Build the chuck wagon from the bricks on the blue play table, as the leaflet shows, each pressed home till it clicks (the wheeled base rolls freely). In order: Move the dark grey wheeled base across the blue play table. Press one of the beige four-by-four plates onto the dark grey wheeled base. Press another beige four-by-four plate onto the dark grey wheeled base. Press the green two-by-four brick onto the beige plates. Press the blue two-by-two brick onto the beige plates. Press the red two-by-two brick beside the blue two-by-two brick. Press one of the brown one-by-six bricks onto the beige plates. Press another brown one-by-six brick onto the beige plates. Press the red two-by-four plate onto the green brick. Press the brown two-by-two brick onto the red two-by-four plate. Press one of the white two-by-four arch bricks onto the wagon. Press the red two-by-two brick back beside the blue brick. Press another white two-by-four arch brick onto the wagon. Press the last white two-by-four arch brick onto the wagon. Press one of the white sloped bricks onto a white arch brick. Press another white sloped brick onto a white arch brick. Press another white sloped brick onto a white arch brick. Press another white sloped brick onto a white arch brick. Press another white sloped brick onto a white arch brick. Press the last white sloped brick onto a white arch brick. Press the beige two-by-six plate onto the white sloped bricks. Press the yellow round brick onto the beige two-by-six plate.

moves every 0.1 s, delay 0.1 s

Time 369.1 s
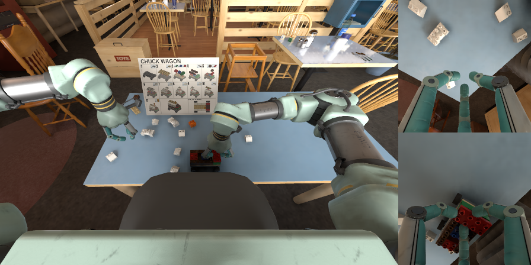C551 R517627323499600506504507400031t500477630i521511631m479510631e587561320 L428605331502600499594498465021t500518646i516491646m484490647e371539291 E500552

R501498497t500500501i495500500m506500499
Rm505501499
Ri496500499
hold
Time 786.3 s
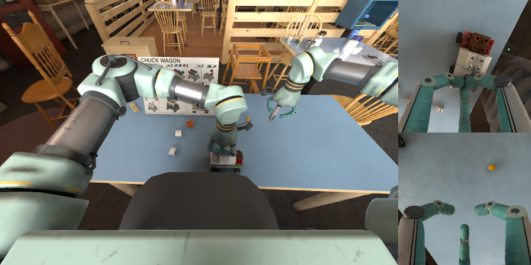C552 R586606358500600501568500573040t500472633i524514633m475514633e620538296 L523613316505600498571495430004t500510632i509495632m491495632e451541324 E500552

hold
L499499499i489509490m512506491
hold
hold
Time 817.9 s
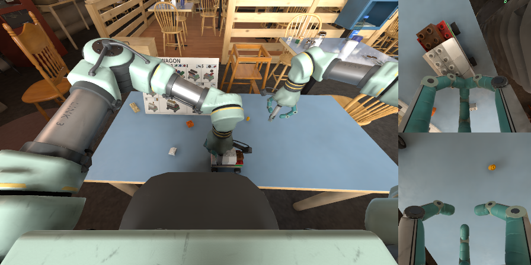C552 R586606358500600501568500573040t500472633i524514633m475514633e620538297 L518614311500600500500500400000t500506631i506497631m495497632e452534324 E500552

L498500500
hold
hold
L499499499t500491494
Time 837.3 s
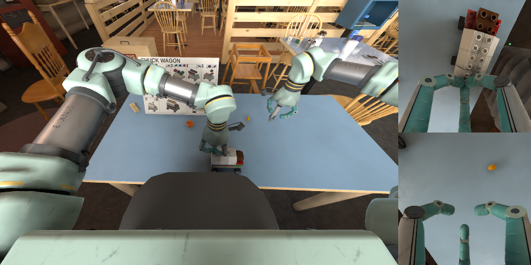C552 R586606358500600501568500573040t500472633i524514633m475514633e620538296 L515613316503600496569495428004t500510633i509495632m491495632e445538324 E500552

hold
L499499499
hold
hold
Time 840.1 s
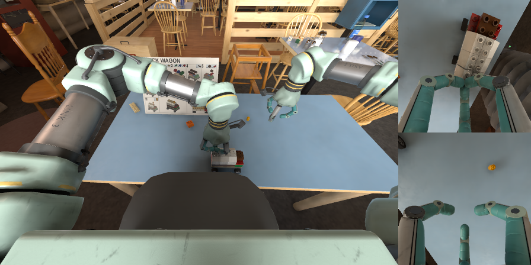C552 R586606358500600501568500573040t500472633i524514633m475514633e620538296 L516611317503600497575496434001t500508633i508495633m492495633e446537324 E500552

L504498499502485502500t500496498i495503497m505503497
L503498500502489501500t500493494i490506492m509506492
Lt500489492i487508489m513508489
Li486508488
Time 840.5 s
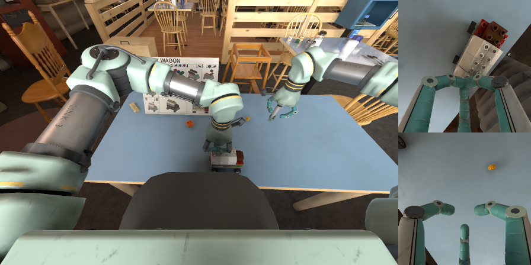C552 R586606358500600501568500573040t500472633i524514633m475514633e620538296 L517611317501600500584499446000t500507633i507496633m493496633e449536324 E500552

L499499499500499500500
hold
hold
L499501498
L499503499
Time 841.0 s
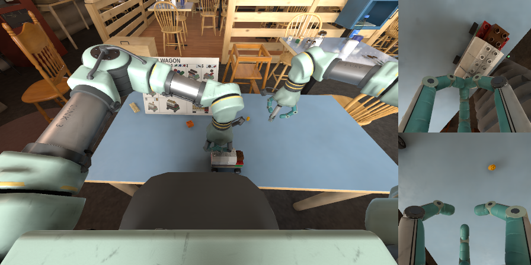C552 R586606358500600501568500573040t500472633i524514633m475514633e620538296 L518611317500600500586500448000t500506633i506496633m495496632e449536324 E500552

L499506499
L499507499
L499508499
L499509499
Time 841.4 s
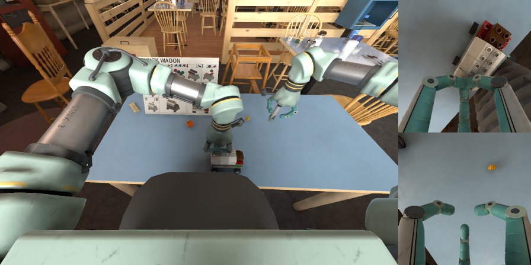C552 R586606358500600501568500573040t500472633i524514633m475514633e620538296 L518613317500600500586500448000t500506632i506496632m495496632e449538324 E500552

L499510499
hold
L498508499i488508490
L498509499m512508491
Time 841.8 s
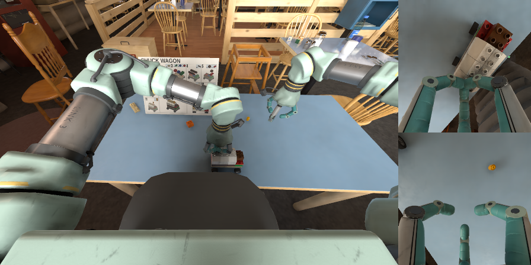C552 R586606358500600501568500573040t500472633i524514633m475514633e620538296 L518614317501600500586499449000t500505632i506496632m494496631e450539325 E500552

hold
L498510499
hold
hold
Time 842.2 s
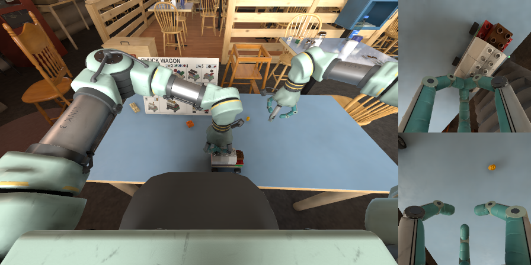C552 R586606358500600501568500573040t500472633i524514633m475514633e620538296 L518614318501600500586499449000t500505631i506496632m494496631e450539325 E500552

hold
hold
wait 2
L498507499
L498504499
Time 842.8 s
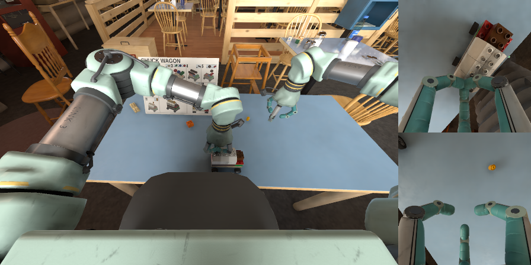C552 R586606358500600501568500573040t500472633i524514633m475514633e620538297 L518614318501600500586499449000t500506631i506496632m494496631e450539325 E500552

L498502499
L498501499
L498500499
hold
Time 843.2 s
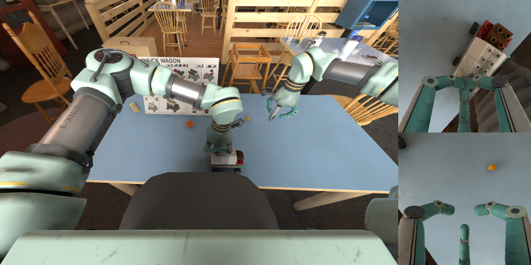C552 R586606358500600501568500573040t500472633i524514633m475514633e620538296 L518613317501600500586499448000t500506632i506496632m494496631e450538325 E500552

hold
L499499499
hold
hold
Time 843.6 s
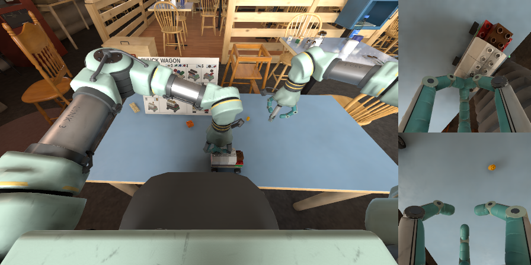C552 R586606358500600501568500573040t500472633i524514633m475514633e620538296 L518613317500600500586500448000t500506632i506496632m495496632e449538324 E500552

L499498499
L499497498
hold
L498496498
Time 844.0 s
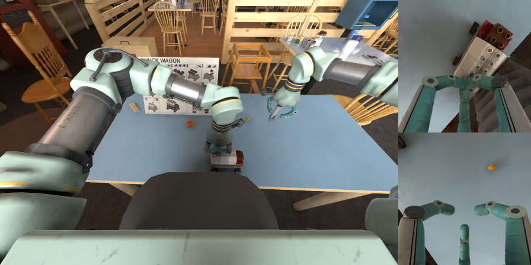C552 R586606358500600501568500573040t500472633i524514633m475514633e620538296 L518613317500600500586500448000t500506632i506496632m495496632e449538324 E500552

L498496499
L498495499
L499493499
L499491499
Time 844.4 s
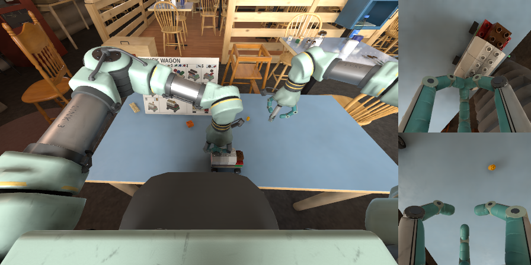C552 R586606358500600501568500573040t500472633i524514633m475514633e620538296 L517612317500600500586500448000t500506632i506496632m495496632e449537324 E500552

L500487499
L499484499
L499481499
L499480499
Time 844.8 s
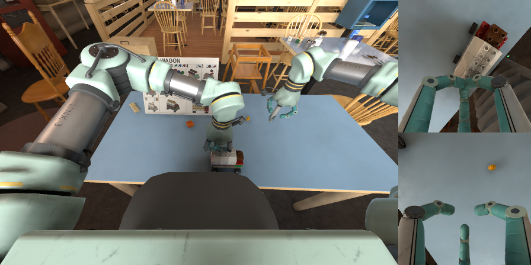C552 R586606358500600501568500573040t500472633i524514633m475514633e620538296 L517609317500600500586500448000t500506632i506496632m495496632e449535324 E500552

L499479499
L500480499
L500485499
hold
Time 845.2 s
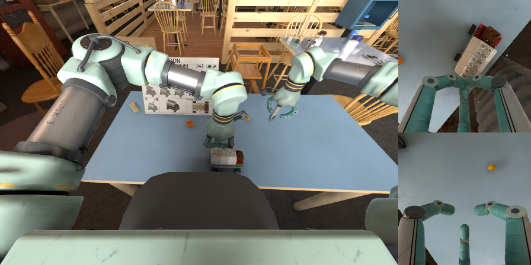C552 R586606358500600501568500573040t500472633i524514633m475514633e620538296 L517603317501600500586500448000t500506632i506496632m495496632e449531323 E500552

hold
L499498499
hold
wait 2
L498499500 B500501498
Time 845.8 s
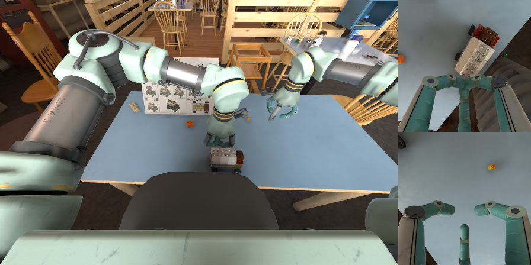C552 R586606358500600501568500573040t500472633i524514633m475514633e620538296 L518601317500600500586500448000t500506632i506496632m495496632e449530323 E500552

L497499500500499500500 B500501496
L496499501 B499502494
L496499501500498500500 B499502492
L495499501500497500500 B499503489
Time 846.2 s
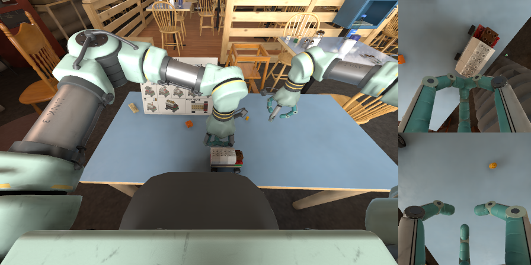C552 R587606357500600501568500573040t500472633i524514633m475514633e620538296 L517601317500600500586500449000t500506632i506496632m495496632e448530323 E500552

L494499502500497500500 B499504488
L493499503500496500500 B498504486
L491499503500496500500 B498504484
L491498503500495500500 B498505483
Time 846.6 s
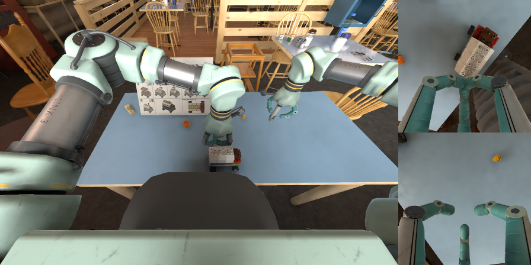C552 R587606357500600501569500573040t500472633i524514633m475514633e620538296 L516601318500600500588499452000t500506632i506496632m495496632e447530323 E500552

L490499504500495500500 B498506481
L489499505500495500500 B498506480
L488499505500495500500 B498506479
L488499505500494500500 B498507478
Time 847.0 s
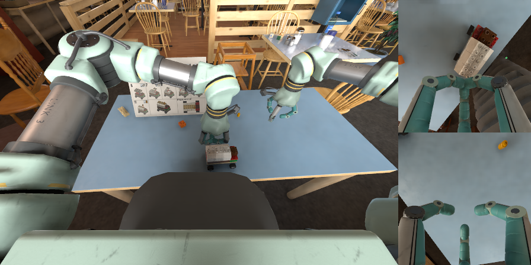C553 R586608357500600501568500574040t500472633i524514633m475514633e620540296 L512604319500600499591500458000t500506632i506496632m495496632e443532321 E500552

L488499505501494500500 B498507476
L487499504501493500500 B497507476
L487499504500494500500 B497507476
L487498504500493500500 B497507475
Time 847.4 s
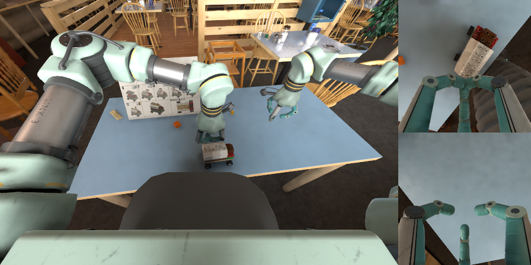C553 R586608357500600501568500573040t500472633i524514633m475514633e620540296 L509604320500600500593500464000t500506632i506496632m495496632e440532321 E500552

L486498504500493500500 B498507475
L486499504500493500500 B498508476
L486499504500494500500 B497508476
L485499504500494500500 B497507476
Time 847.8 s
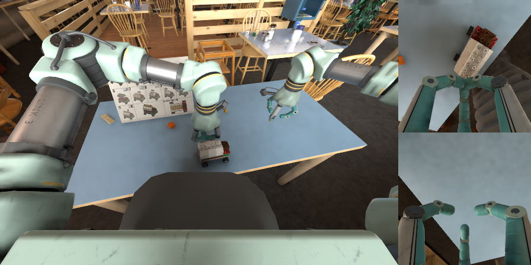C552 R586609357500600501569500572040t500472633i524514633m475514633e619541296 L504605324500600500595500469000t500506632i506496632m495496632e435533324 E500552

L487498502500494500500 B498506476
L488498502500494500500 B498506477
L488499503500494500500 B498507479
L487499502500494500500 B498506480
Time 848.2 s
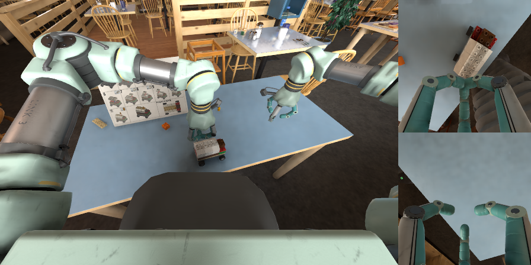C552 R590609356500600501570500572040t500472633i524514633m475514633e623541294 L504605325500600500597500474000t500506632i506496632m495496632e435534323 E500552

L487499502500494500500 B498506481
L489499501500495500500 B498505483
L491499501500496500500 B498505484
L491499501500496500500 B498504486
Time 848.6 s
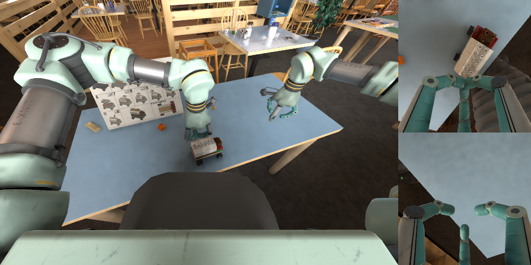C551 R588607359500600501569500572040t500472633i524514633m475514633e621539297 L499603328500600500598500481000t500506632i506496632m495496632e429532325 E500552

L492499501 B499504488
L493499500500497500500 B499503490
L494499500500497500500 B499502491
L495499500 B499502493
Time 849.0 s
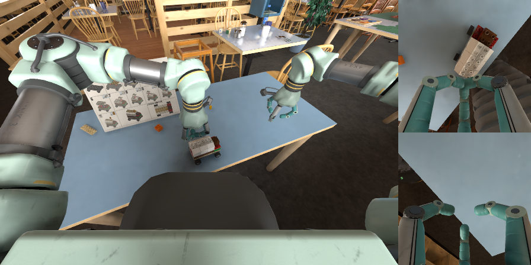C551 R587607359500600501569500572040t500472633i524514633m475514633e621539297 L496603329500600499599500484000t500506632i506496632m495496632e427532324 E500552

B500501496
L497499499
L496499499 B500500499
L495499499501499500500 B499501497
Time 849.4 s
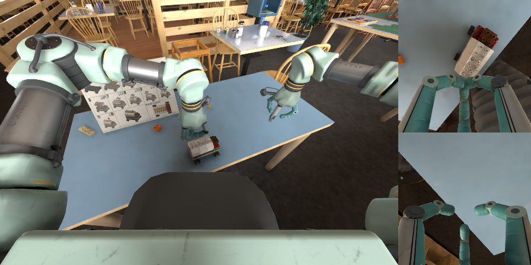C551 R587607360500600501569500572040t500472633i524514633m475514633e621539297 L495603329500600500599500486000t500506632i506496632m495496632e426532324 E500552

L495498499 B499502495
L495498499501498500500 B499503493
L494498500500497500500 B498503491
L493499501 B498504488
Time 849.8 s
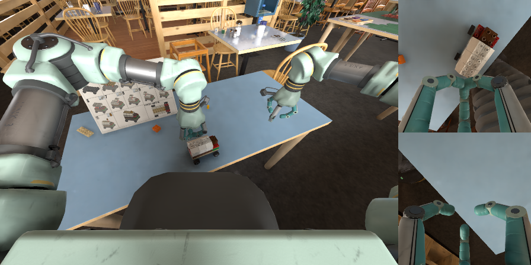C551 R581607362500600501567500574040t500472633i524514633m475514633e616539302 L489603330500600500599500490000t500506632i506496632m495496632e420532323 E500552

L493499501500496500500 B497505486
L492499502500496500500 B497506484
L490499502500495500500 B497506483
L489499502500495500500 B497506481
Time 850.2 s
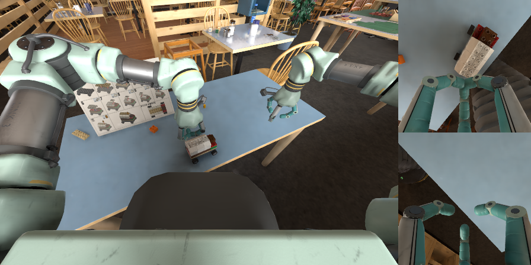C551 R582607362500600501567500574040t500472633i524514633m475514633e616539301 L487603330500600500600500494000t500506632i506496632m495496632e418532322 E500552

L489499502500495500500 B496507479
L489499501500495500500 B496508478
L487499501500494500500 B496508477
L486499502500494500500 B496508477
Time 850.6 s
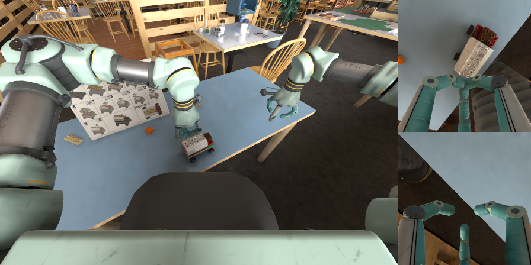C552 R591612357500600501568500573040t500472633i524514633m475514633e624544296 L492608328500600500600500498000t500506632i506496632m495496632e423537319 E500552

L486499502500493500500 B496508476
L487499502500493500500 B496508476
L486499501500493500500 B496508475
L486499501500494500500 B496508476
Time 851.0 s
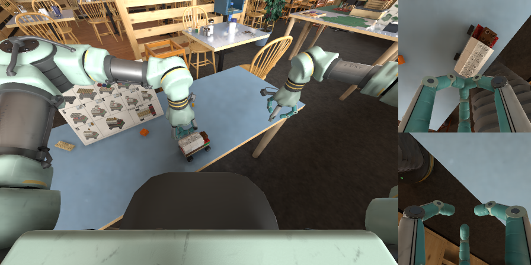C553 R586609355500600501569500572040t500472633i524514633m475514633e619541294 L483605328500600500600500504000t500506632i506496632m495496632e414535317 E500552

L486499500500494500500 B496508476
L486499500500494500500 B495508477
L487499500500494500500 B496508477
L487498500501494500500 B496508479
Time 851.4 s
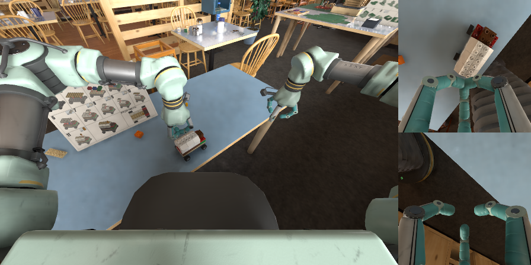C552 R586608358500600501569500572040t500472633i524514633m475514633e619540297 L479603331500600500599500511000t500506632i506496632m495496632e411533319 E500552

L488499500500494500500 B496507480
L489499500500495500500 B497506481
L490499499500495500500 B497506483
L491499500500496500500 B497505485
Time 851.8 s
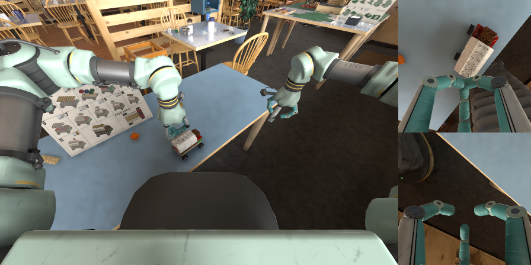C551 R590607359500600501569500572040t500472633i524514633m475514633e623539297 L480602332500600500599500517000t500506632i506496632m495496632e412533318 E500552

L492499499500496500500 B498504487
L493498499500497500500 B498504489
L494499499500497500500 B498503491
L495499499 B499502493
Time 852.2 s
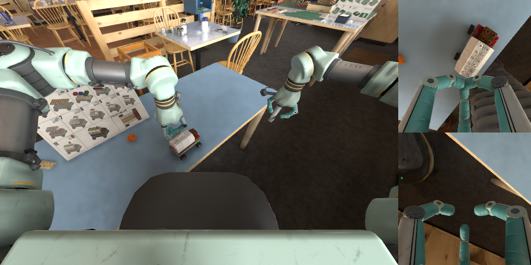C551 R590607359500600501569500572040t500472633i524514633m475514633e623539297 L477602332500600500598500521000t500506632i506496632m495496632e409533317 E500552

B500502496
L498499500
hold
hold
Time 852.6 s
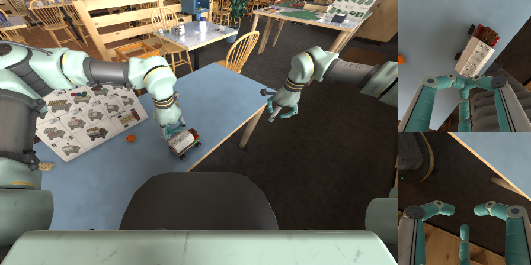C551 R589607360500600501569500573040t500472633i524514633m475514633e623539297 L476602332500600500597500523000t500506632i506496632m495496632e409533317 E500552

hold
L495499497i488507490
L489500495t500498496i494504493m505504494
L481500492500497500500t500512500i508495499m491496499
L474500490500493500500t500521501i518490500m482490500
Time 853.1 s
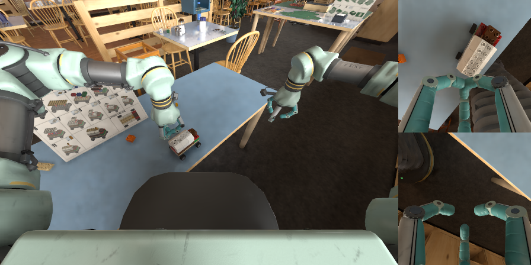C551 R589607359500600501569500573040t500472633i524514633m475514633e623539297 L474602332500600500597500523000t500507631i506497632m494497631e407533316 E500552

L468499487500487500500t500521503i519489501m481489502
L464499484500481500500t500515502i514492502m486491502
L462499483500477500500t500507501i507496501
L461499482500475500500
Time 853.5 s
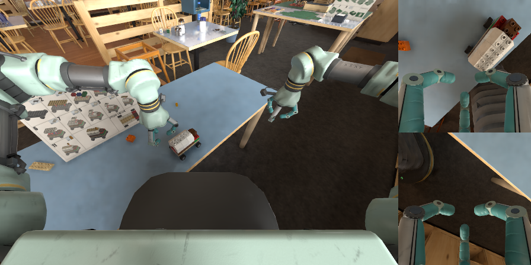C551 R590607359500600501569500573040t500472633i524514633m475514633e623539297 L465603328500600500593500537042t500530634i525486632m475486632e399534311 E500552

L461499483500475500500t500500499
L462499483500475500500
L462499483500475500500
L462500482500475500500
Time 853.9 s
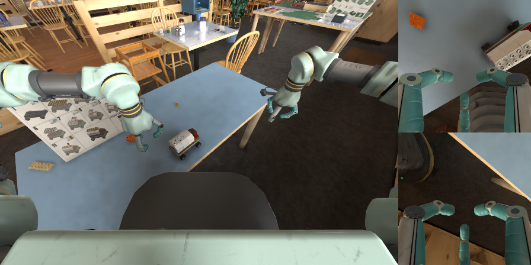C551 R590607360500600501569500573040t500472633i524514633m475514633e623539297 L453603323500600500580500560046t500531633i527485633m474484633e387536303 E500552

L462500482500475500500
L462501483500475500500
L462501483500475500500
L461501483500474501500
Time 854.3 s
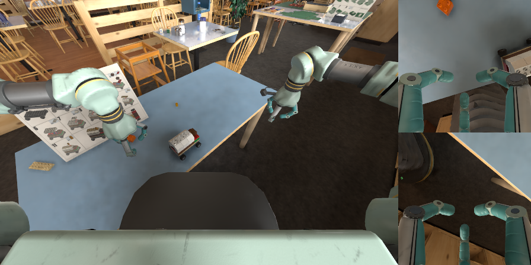C551 R590607360500600501569500573040t500472633i524514633m475514633e623539298 L441603318501600500560499580046t500531633i527485633m474484633e377538292 E500552

L460500482500474501500
L460500482500475501500
L460500482500475500500
L460500482500475500500
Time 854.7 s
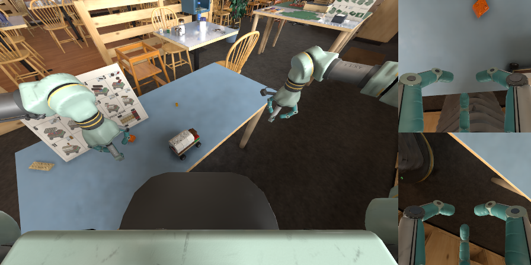C552 R586609361500600501568500573040t500472633i524514633m475514633e620541299 L425606314500600500536500593046t500531633i527485633m474484633e365543280 E500552

L461500483500475500500
L462500483500475500500
L463500483500475500500
L463500483500475500500
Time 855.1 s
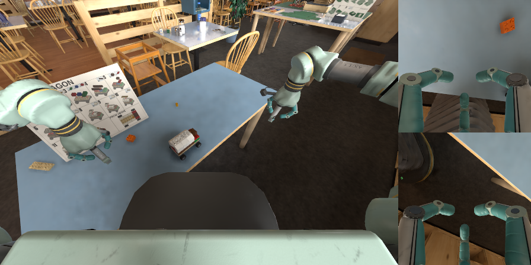C552 R586609361500600501568500573040t500472633i524514633m475514633e620541299 L413606309501600500509499600046t500531633i527485633m474484633e358546266 E500552

L463500483500475501500
L463501483500474501500
L462501484499474501500
L461501486500474500500
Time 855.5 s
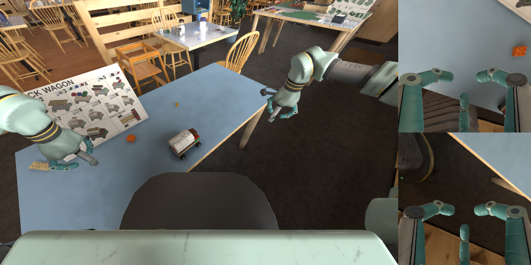C552 R586609361500600501568500573040t500472633i524514633m475514633e620541299 L401607304500600501482499598046t500531633i527485633m474484633e355550252 E500552

L461501487500475500500
L461501489500475500500
L460502489500475501500
L460503489500475501500
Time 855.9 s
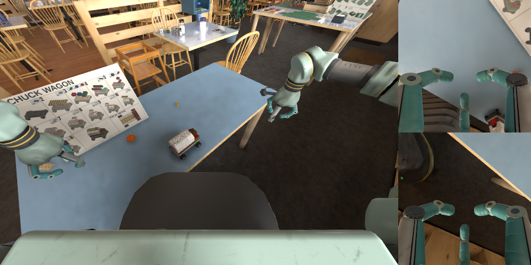C552 R586609361500600501568500573040t500472633i524514633m475514633e620541299 L388607300500600500456500590046t500531633i527485633m474484633e354553240 E500552

L460504490500475501500e501509477
L460503492500475500500
L459504495500475500500
L459505496500475500500
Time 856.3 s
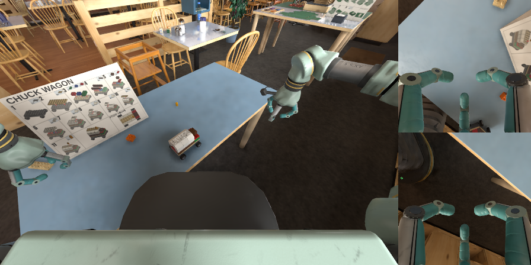C552 R586609361500600501568500573040t500472633i524514633m475514633e620541299 L376608298500600500433500574046t500531633i527485633m474484633e354554231 E500552

L459506497500475501500
L460506498500475501500
L460506499500475501500e501504497
L460506499500475501500
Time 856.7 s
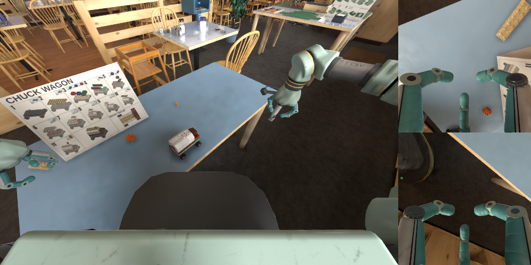C552 R586608361500600501568500573040t500472633i524514633m475514633e620541299 L363610297500600500415500553046t500531633i527485633m474484633e354555227 E500552

L460506499500474500500
L460507498500475500500
L461507499500475500500
L461508501500477501500
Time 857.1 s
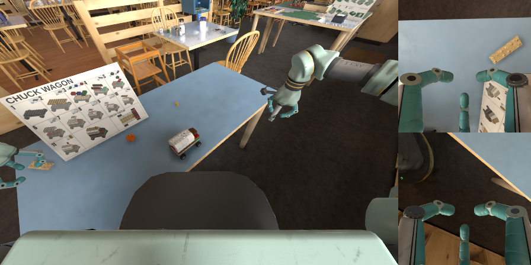C552 R586608361500600501568500573040t500472633i524514633m475514633e620541299 L350613297500600500404500528046t500531633i527485633m474484633e354556227 E500552

L461508504500483501500
L462508507
L463510510
L464511513
